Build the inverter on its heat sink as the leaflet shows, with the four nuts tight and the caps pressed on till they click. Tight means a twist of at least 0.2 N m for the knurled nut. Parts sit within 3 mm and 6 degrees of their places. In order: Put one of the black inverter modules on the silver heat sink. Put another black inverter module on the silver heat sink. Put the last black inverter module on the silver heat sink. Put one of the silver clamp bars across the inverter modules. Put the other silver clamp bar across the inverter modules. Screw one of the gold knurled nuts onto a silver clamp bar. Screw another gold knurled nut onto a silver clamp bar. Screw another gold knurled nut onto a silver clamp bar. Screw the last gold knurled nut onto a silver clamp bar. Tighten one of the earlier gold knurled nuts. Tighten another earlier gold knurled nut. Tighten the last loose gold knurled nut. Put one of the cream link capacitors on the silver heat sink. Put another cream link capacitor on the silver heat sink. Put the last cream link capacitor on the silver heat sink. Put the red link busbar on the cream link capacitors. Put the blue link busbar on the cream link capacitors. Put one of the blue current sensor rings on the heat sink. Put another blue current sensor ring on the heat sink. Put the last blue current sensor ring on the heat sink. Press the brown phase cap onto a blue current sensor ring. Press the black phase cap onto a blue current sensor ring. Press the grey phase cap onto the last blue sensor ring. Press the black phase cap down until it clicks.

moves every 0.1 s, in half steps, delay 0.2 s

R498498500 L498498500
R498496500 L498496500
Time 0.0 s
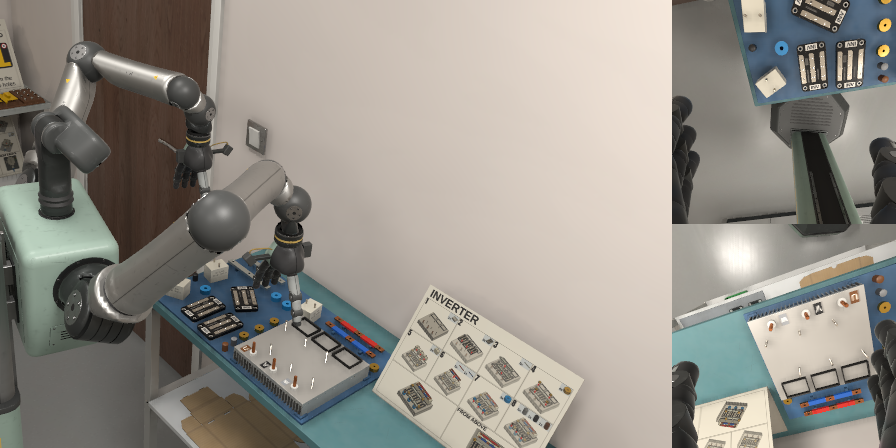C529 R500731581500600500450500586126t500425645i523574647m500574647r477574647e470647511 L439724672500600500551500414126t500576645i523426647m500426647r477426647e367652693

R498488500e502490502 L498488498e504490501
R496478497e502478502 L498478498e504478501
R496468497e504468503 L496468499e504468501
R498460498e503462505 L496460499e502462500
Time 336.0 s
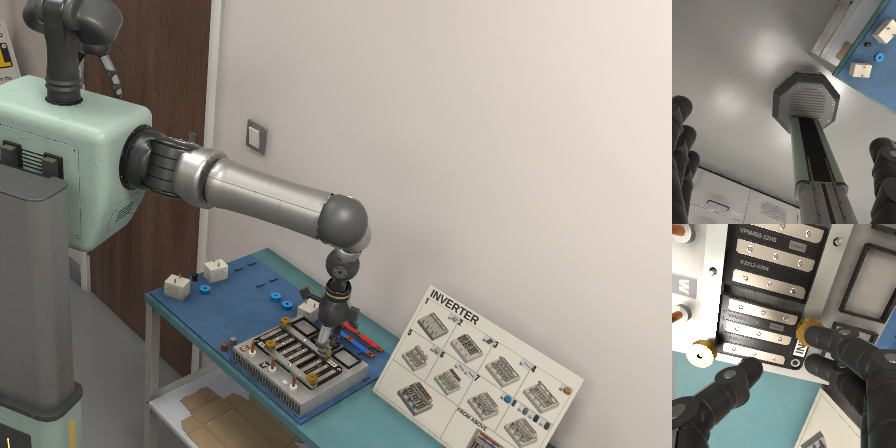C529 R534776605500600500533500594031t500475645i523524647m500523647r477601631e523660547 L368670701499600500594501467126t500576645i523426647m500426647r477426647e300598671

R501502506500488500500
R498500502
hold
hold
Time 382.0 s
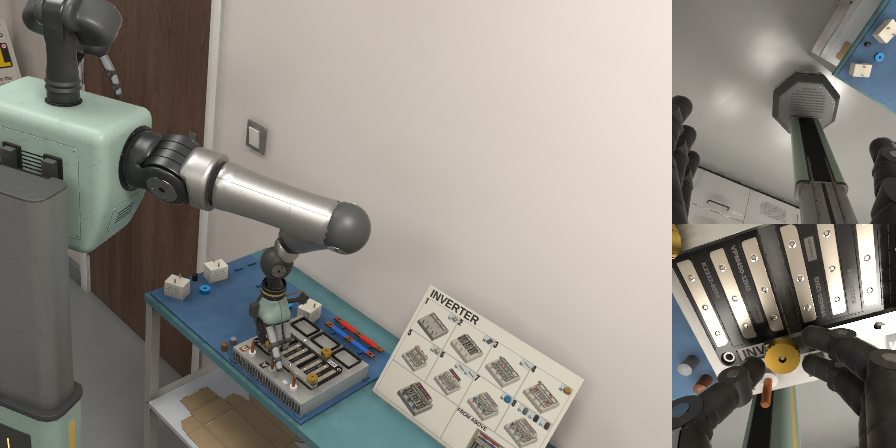C529 R496784609500600500559500419026t500477645i523521646m500521647r477600632e525669555 L368670701499600500594500467126t500576645i523426647m500426647r477426647e300598670

Rt500503500i500496500m500494500
Rt500500499i500496501m500498500
R498498498500508500500i500496500m500500499
R496498499500526500500i500495500m500500499
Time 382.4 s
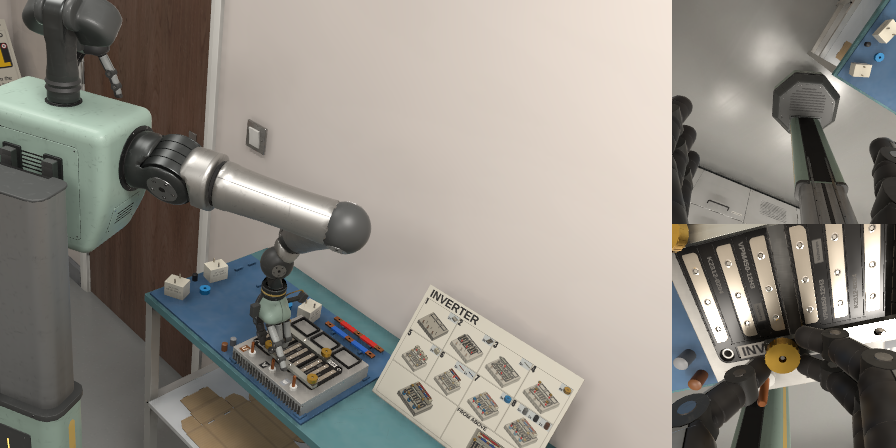C529 R496784609500600500560500420017t500481646i523516646m500516647r477602629e525669555 L368670701499600500594500467126t500576645i523426647m500426647r477426647e300598670

R496498501500538500500i500494500
R496498501500540500500i500495500
R496500501500540500500t500508497i500494497m500493498r500499501
R495500503500538500500t500517493i500489494m500487495r500497503
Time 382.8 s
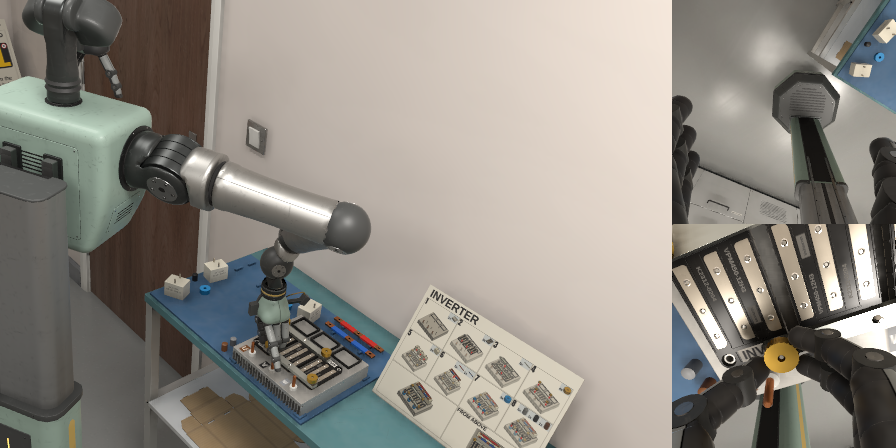C529 R496784609500600500542500409018t500480645i523511647m500516647r477602629e525669555 L368670701499600500594500467126t500576645i523426647m500426647r477426647e300598670

R495498503500540500500t500520492i500487493m500485494r500495504
R496498501500540498500t500517493i500489495m500488495r500494505
R496498501500530498500t500518492i500487494m500485494r500494505
R498496500500514500500t500520490i500484492m500484493r500494505
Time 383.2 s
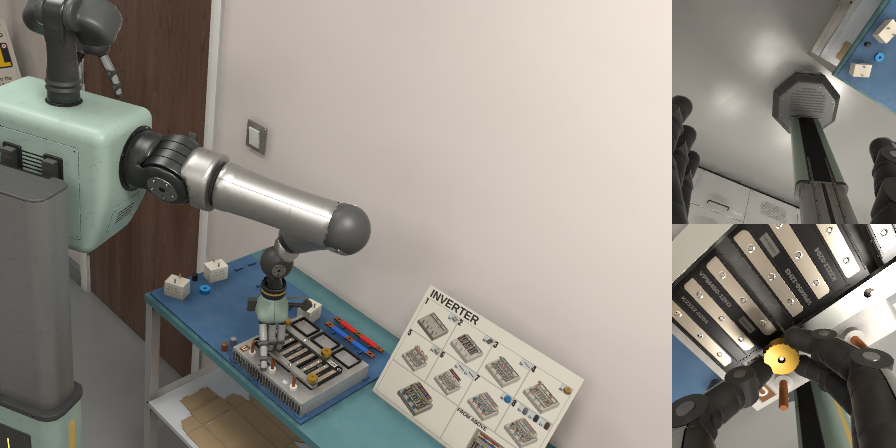C529 R496784610500600500513500401013t500483644i523510646m500514646r477599632e525670556 L368670701499600500594500467126t500576645i523426647m500426647r477426647e300598670

Rt500522489i500482491m500484493r500493504
R500498500r500493504
Rr500493504
R500496500500508498500r500494503
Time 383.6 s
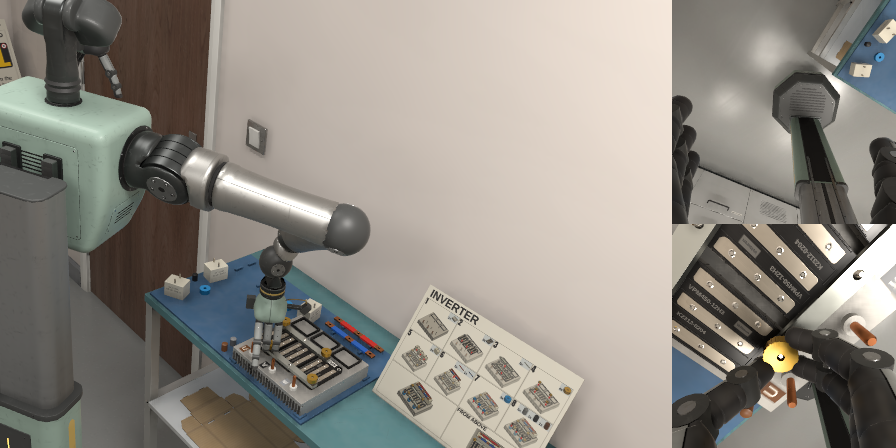C529 R495784610500600500503500400010t500484644i523510646m500512645r477591638e525670556 L368670701499600500594500467126t500576645i523426647m500426647r477426647e300598670

R500496500500522498500
R500498502500530500500i500481491r500495503
R502498502500534500500
R500496500500526500500
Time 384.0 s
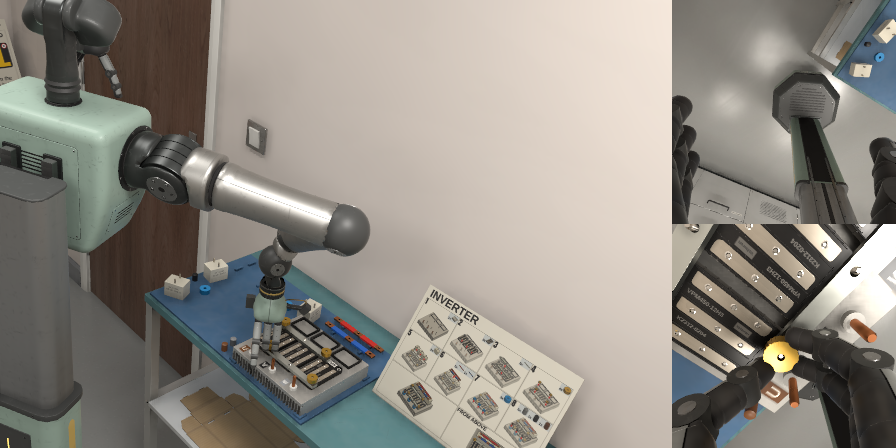C529 R495784610500600500494500400010t500484644i523510646m500512645r477584641e525671556 L368670701499600500594500467126t500576645i523426647m500426647r477426647e300598670

R500496498500514500500r500496502
R500498498
hold
hold
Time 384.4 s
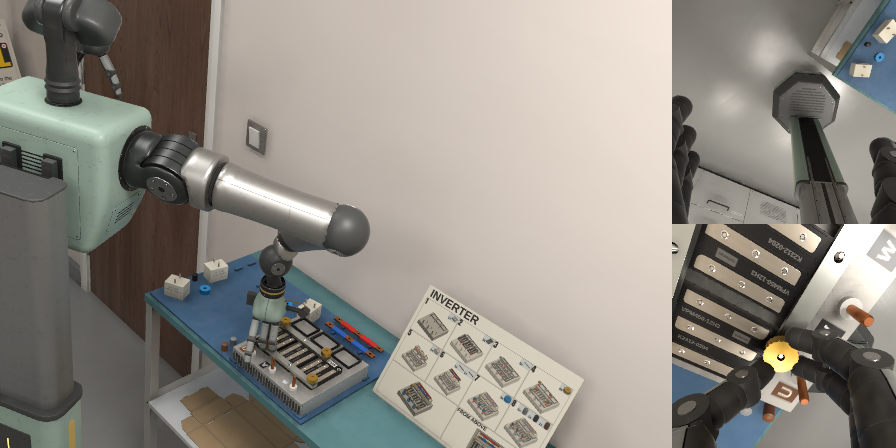C529 R495784611499600499479499402010t500484643i523510646m500512645r477580644e525671556 L368670701499600500594500467126t500576645i523426647m500426647r477426647e300598670

R500496498502514498500
R502496500502528498500
R502498500500534500500
R502498500500532500500
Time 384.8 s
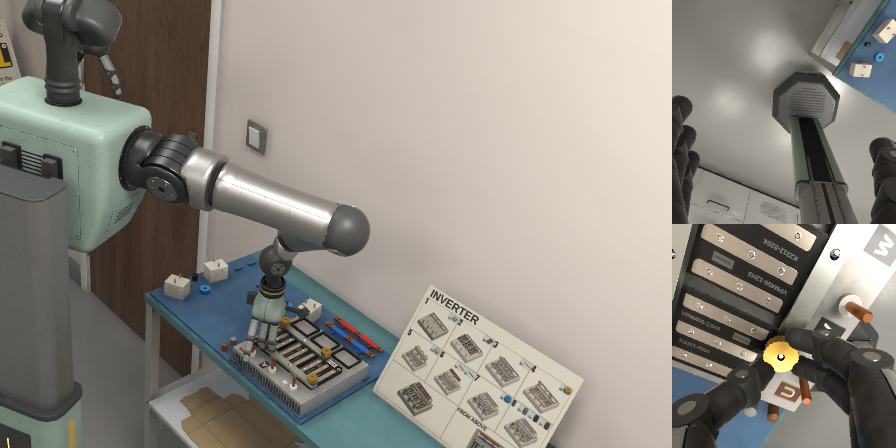C529 R495784611500600500470500405010t500484643i523510646m500512645r477579644e525671556 L368670701499600500594500467126t500576645i523426647m500426647r477426647e300598670

R500496498500520500500
hold
hold
R498498498500516498500
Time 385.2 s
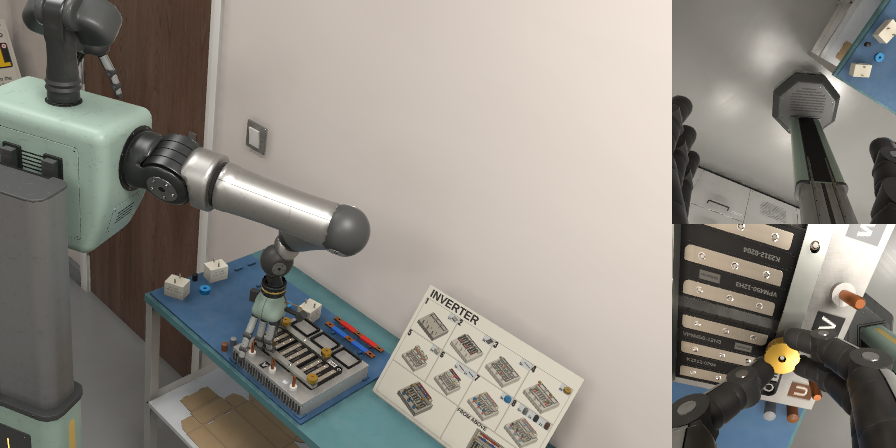C529 R496784611499600500456500410012t500484644i523509646m500514646r477579644e525671556 L368670701499600500594500467126t500576645i523426647m500426647r477426647e300598670

R498498500500528498500i500483491m500482492r500499501
R498496500500532500500
R498498500500532500500
R498498500500522500500
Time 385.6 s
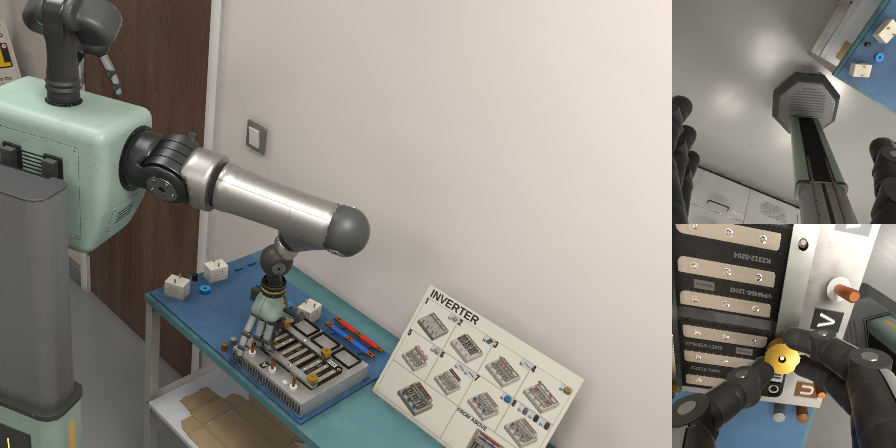C529 R496784612500600500443500418012t500484644i523509646m500514646r477578645e525671557 L368670701499600500594500467126t500576645i523426647m500426647r477426647e300598670

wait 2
Rt500516493i500488494m500486494
Rt500506498i500496498m500495498
Rt500499500i500501500m500500501
Rm500501500
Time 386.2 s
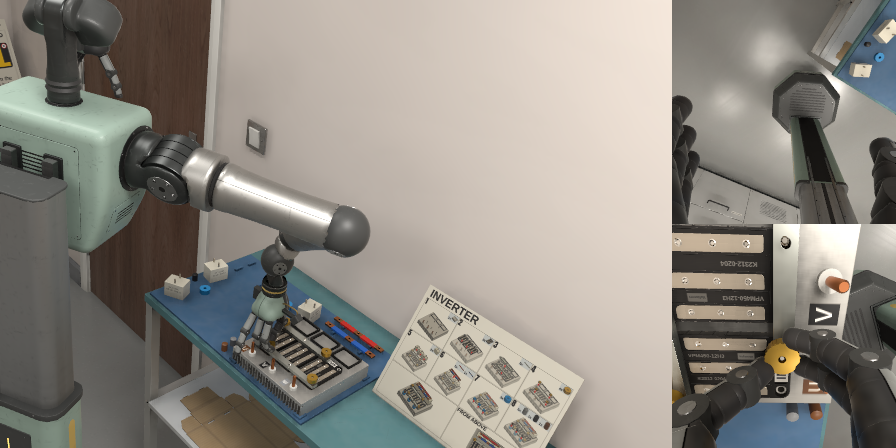C529 R496784612500600500436500423014t500483644i523509646m500515646r477578645e525671557 L368670701499600500594500467126t500576645i523426647m500426647r477426647e300598670

Ri500501500
Rt500500499i500501500
Rt500498500i500504500m500502500
Rt500495500i500509500m500505500r500508496
Rt500494500i500513500m500506500r500515491
Rt500494500i500511500m500504500r500516491
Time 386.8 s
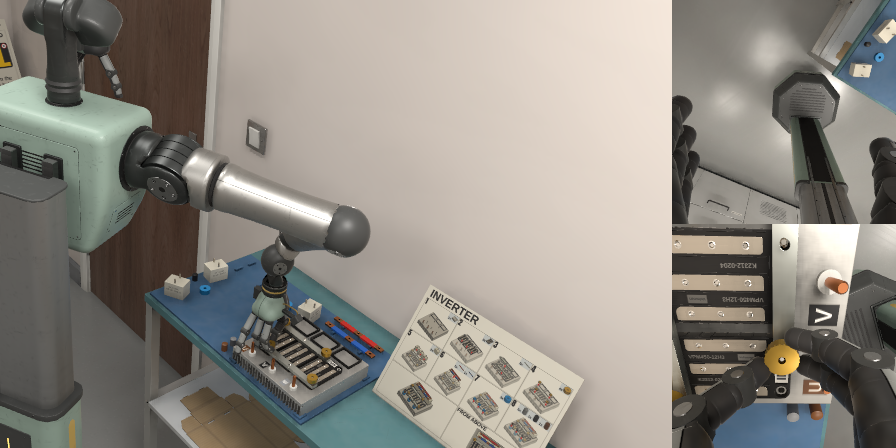C529 R496784612500600500435500424019t500480644i523512646m500517646r477578645e525671557 L368670701499600500594500467126t500576645i523426647m500426647r477426647e300598670

R498498498t500498501i500505501r500515490
Rt500501501i500501501r500511492
Ri500499501
hold
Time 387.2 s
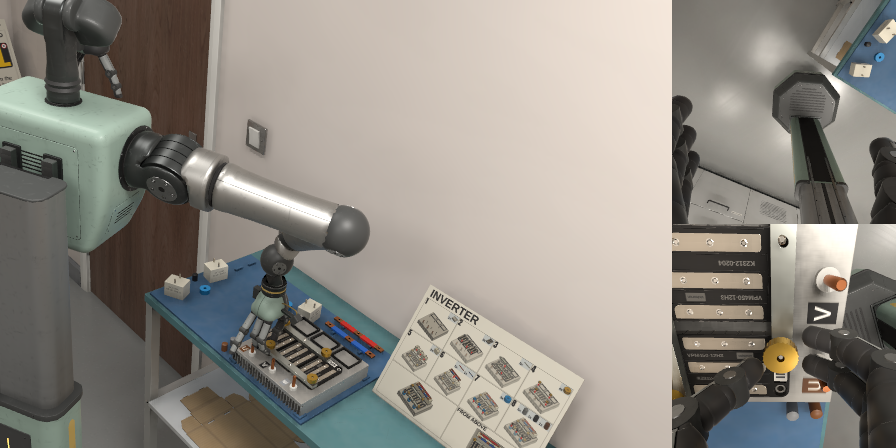C529 R496784612500600500435500424029t500475644i523523646m500522646r477597634e525671557 L368670701499600500594500467126t500576645i523426647m500426647r477426647e300598670

Rr500503497
R498494500
R498488500
R498476498r500503497
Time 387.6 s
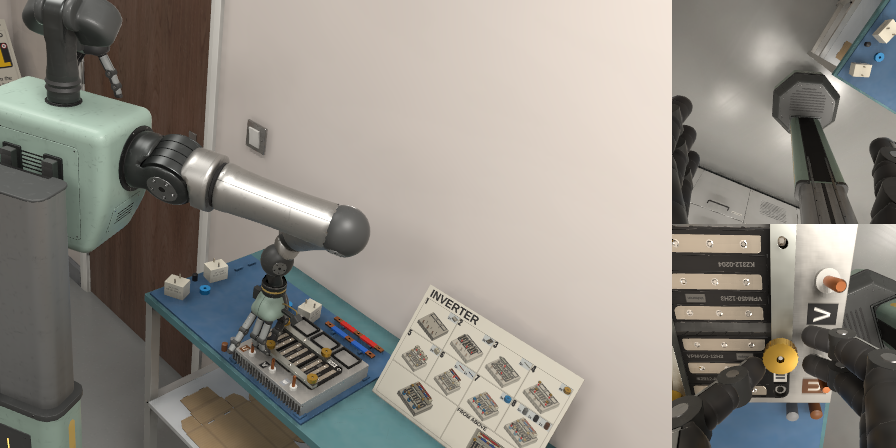C529 R496784612500600500435500424027t500477645i523522647m500522646r477601631e525671557 L368670701499600500594500467126t500576645i523426647m500426647r477426647e300598671

R498468498
R498468500
R498472500
R498484500
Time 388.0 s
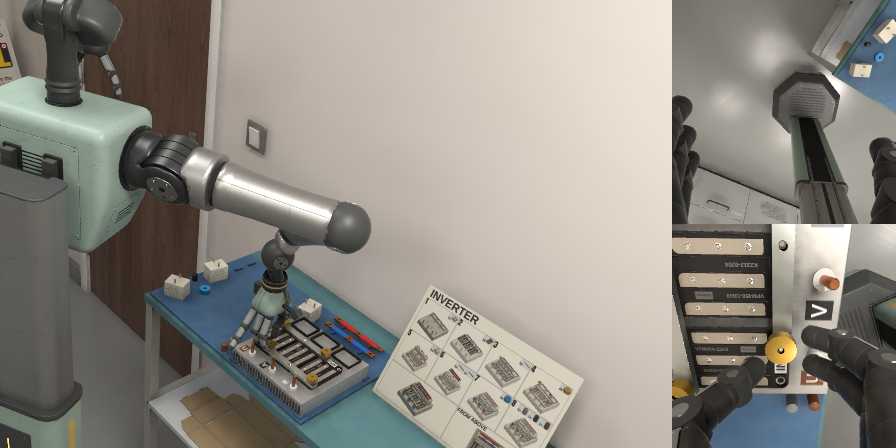C529 R496779612500600500435500424027t500477645i523522647m500522646r477600632e526668555 L368670701499600500594500467126t500576645i523426647m500426647r477426647e300598670

hold
R498498498
hold
hold
Rt500493503i500507502m500507503r500499500
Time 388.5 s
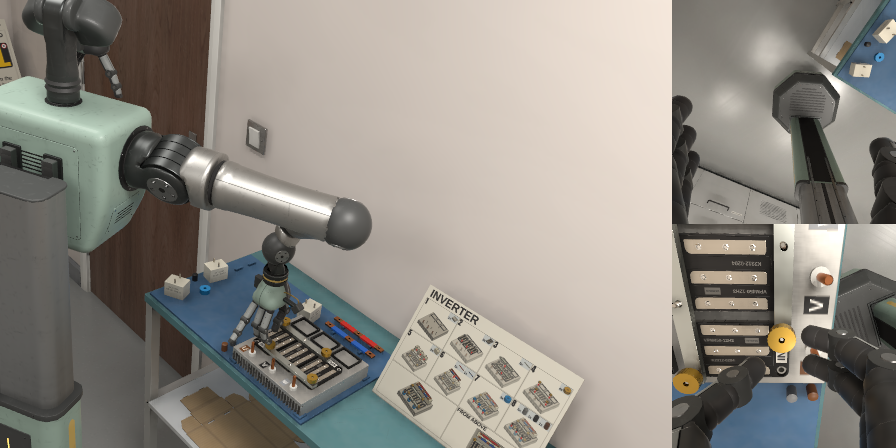C529 R496776612500600500435500424027t500477645i523522647m500522646r477600632e525666555 L368670701499600500594500467126t500576645i523426647m500426647r477426647e300598671

Rt500478505i500521504m500523505r500490507
Rt500458503i500539503m500541503r500481512
Rt500458499i500540499m500542498r500484510
Rt500465495i500528496m500527496r500491504
Rt500481495i500517496m500515496
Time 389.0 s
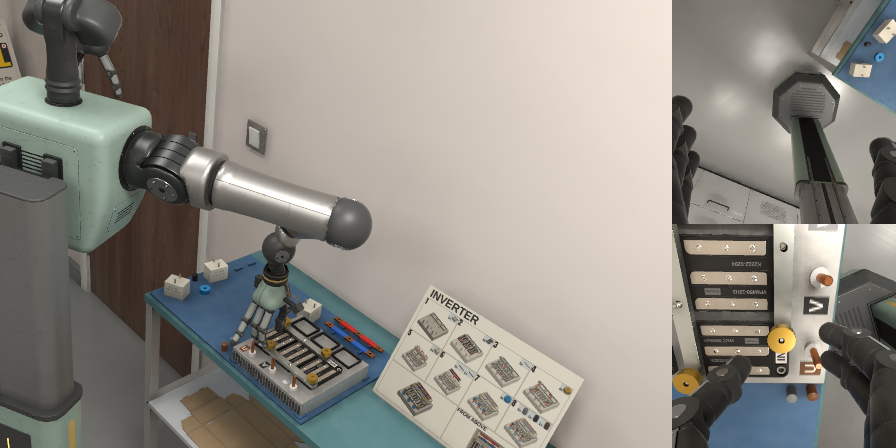C529 R496776612500600500435500424084t500450651i523550652m500552652r477583644e525666555 L368670701499600500594500467126t500576645i523426647m500426647r477426647e300598670

Ri500509497
Rt500496498r500504497
R498498500t500499498i500500499m500500499r500498498
R501496506500506500500t500504499i500495500m500496499r500495498
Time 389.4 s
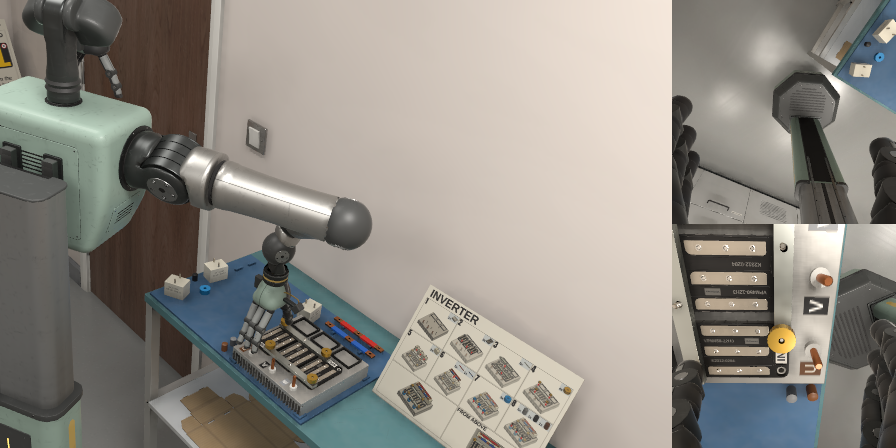C529 R496776612500600500435500424126t500426646i523573647m500573647r477574648e525666555 L368670701499600500594500467126t500576645i523426647m500426647r477426647e300598670

R507492518500516500500t500507499i500492500m500492499r500492498
R515490538500530498500t500509500i500490500m500491500r500492498
R523490556500544498500t500510500i500490500m500490500r500492499
R531494570500556500500t500509500i500490500m500490500r500491500e503540544
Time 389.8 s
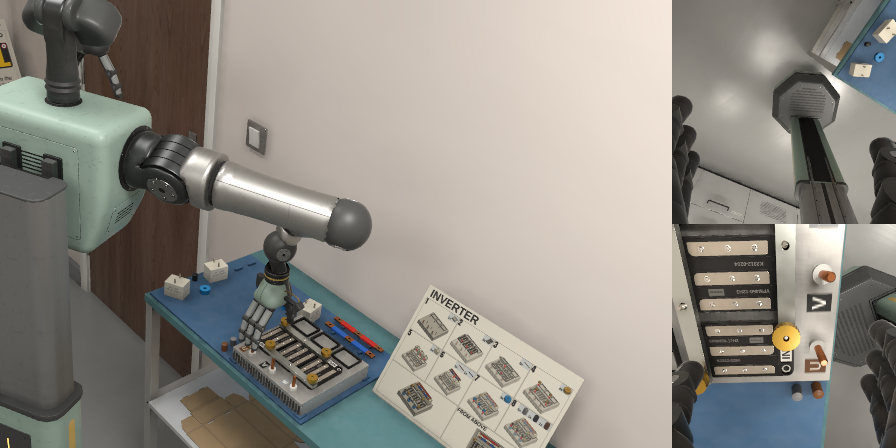C529 R498775614500600500429500430118t500431645i523566647m500566647r477566647e526669557 L368670701499600500594500467126t500576645i523426647m500426647r477426647e300598670

R537496579500562500500t500507500i500490500m500489500r500490500e503540554
R537496581500564498500t500506500i500489500m500489500r500489500
R535500579500566498500t500506500i500489500m500489500r500489500
R535504579500566498500t500507499i500489500m500489500r500489500e496536569
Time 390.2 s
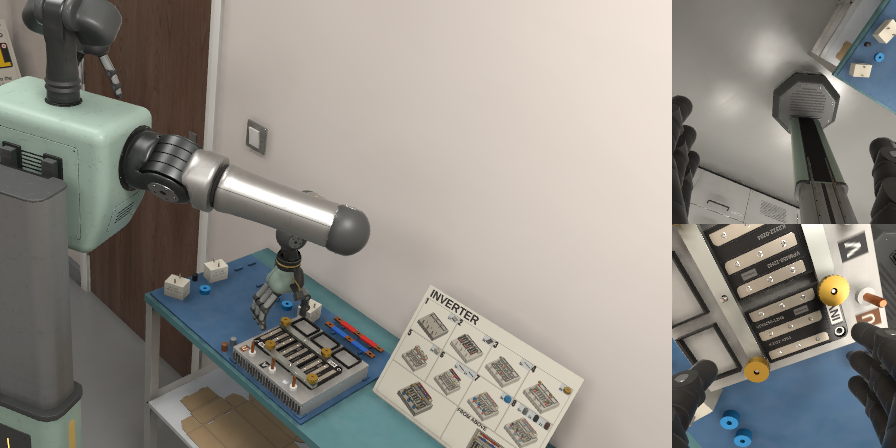C529 R505774631499600500406499466095t500441646i523554647m500554647r477555647e526678567 L368670701499600500594500467126t500576645i523426647m500426647r477426647e300598671

R535508579500564498500t500508499i500489500m500488500r500489500e499516575
R537510581500566498500t500509500i500495500m500495500r500495500e498504581
R537512579500564498500t500509500i500495500m500495500r500495500e494504580
R533514570500556498500t500510500r500496500e490510571
